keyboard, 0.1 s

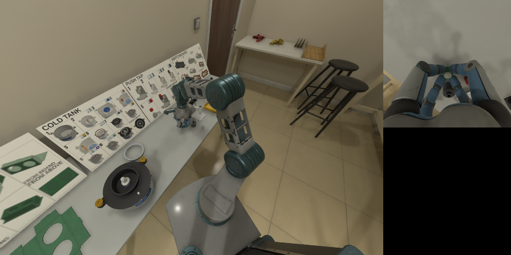R -54 633 556, 0 100 0, 44 0 90, 19, tips 0 -17 157, 20 0 157, 0 21 157, -18 0 157. Base. Camera 678, 0 77 64, 100 0 0

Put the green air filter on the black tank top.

> a6 r13 s17 q1 x15
